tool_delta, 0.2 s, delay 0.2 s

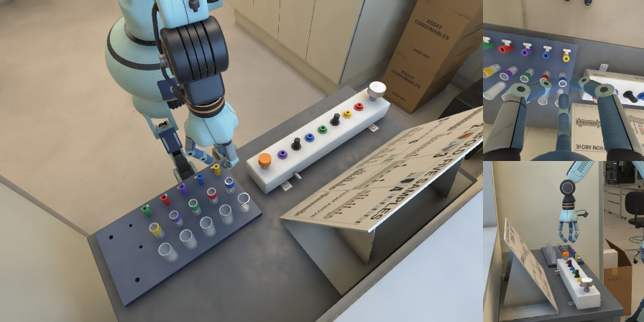R -74 482 331, 0 100 0, 98 0 22, 23, tips 0 -20 146, 17 10 146, -17 10 146. Base. Camera 592, -5 83 55, 100 5 0

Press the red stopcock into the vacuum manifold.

R486412523501500497501t500500500i500500500m500500500 B500500500
